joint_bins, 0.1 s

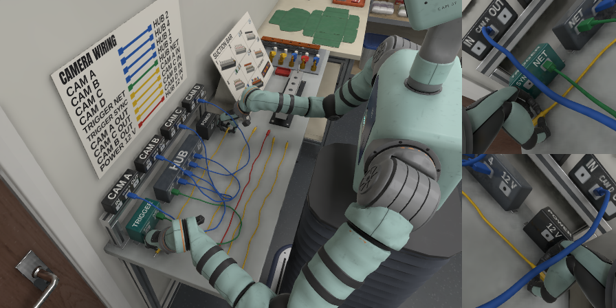R joints 20 22 -16 92 35 -80 47, 516 -225 -3, 0 1 -100, 100 0 0, 1, tips 15 28 91, 15 48 91, 5 37 62. L joints 21 42 -26 91 42 -63 49, 521 306 -3, 6 0 -100, -100 1 -6, 0, tips 14 -29 89, 17 -46 91, 6 -37 62. Torso joints 330. Base. Camera 185 638 829, 24 -65 -72, -94 -34 0

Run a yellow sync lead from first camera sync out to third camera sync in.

128 128 129 130 129 126 129 1 129 133 124 129 123 124 129 128 127 128 129 129 130 129 127 129 0 128 127 127 129 129 127 128 128 128 128 128 128 128
